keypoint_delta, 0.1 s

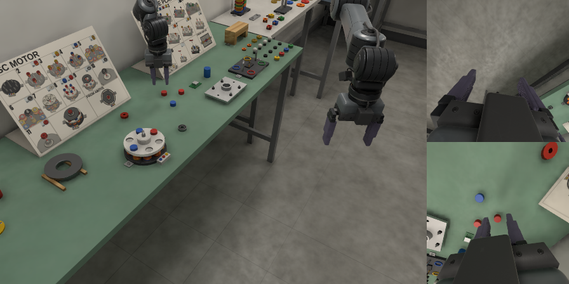R -184 701 1171, 0 100 0, -100 0 -8, 38. L 354 560 674, 0 100 0, -100 0 0, 94. Base. Camera 788, 2 65 76, 100 -3 0

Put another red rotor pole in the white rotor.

R503515528500500502500500498 L500500500 B500500500
